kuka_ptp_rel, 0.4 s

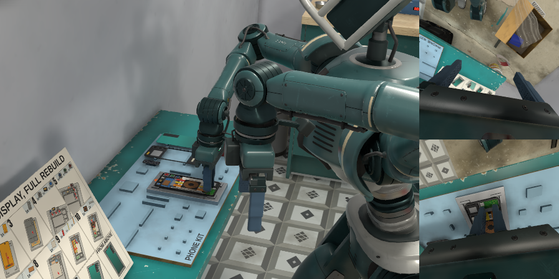R joints 85 67 -112 128 -108 71 -95, 324 -261 826, 0 0 -100, 35 94 0, 15. L joints -6 123 26 129 -53 83 -134, 307 282 1098, 0 0 -100, 0 100 0, 110. Torso joints 383. Base. Camera 456 1147 1625, -8 -90 -43, -100 7 4

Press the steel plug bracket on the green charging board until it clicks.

R: GRIP(0.0)
